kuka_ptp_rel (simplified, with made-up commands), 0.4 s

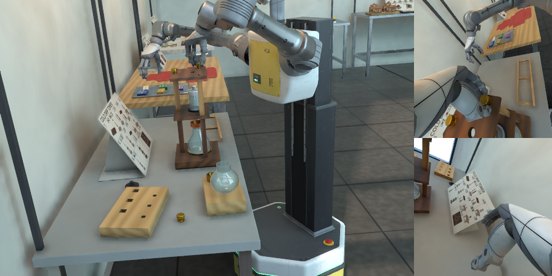R joints -35 87 50 124 99 -66 2, 441 -520 316, 0 0 -100, 92 39 0, 89, tips 10 -1 133, 26 104 135, 7 104 135, -11 44 71. L joints 115 40 -73 135 86 -52 57, 357 -149 407, 0 0 -100, -27 96 0, 29, tips 15 -28 134, 25 -73 135, 7 -73 136, -11 -43 71. Torso joints 654. Base. Camera 1101 1450 727, -40 -85 -35, -89 45 -7

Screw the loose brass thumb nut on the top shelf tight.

R: GRIP(88.9)
L: PTP_REL {A1 1.04, A2 -0.29, A3 -0.67, A4 0.82, A5 -2.45, A6 -2.05, A7 7.15}
L: GRIP(19.2)
L: SET_thumb({thumb_x 0.9, thumb_y -4.2, thumb_z 0.0})
L: SET_index({index_x 0.0, index_y 4.3, index_z 0.0})
L: SET_middle({middle_x 0.1, middle_y 6.8, middle_z 0.1})
